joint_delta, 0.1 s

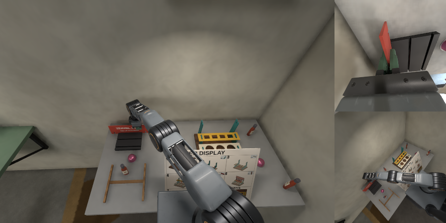R joints -32 84 32 0 64 121, 599 330 850, 0 -1 -100, -100 -1 0, 4. Torso joints 592. Base. Camera 20 164 1620, 68 -2 -73, -3 -100 0

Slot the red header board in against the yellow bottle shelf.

R500467534500498500496 B500500500
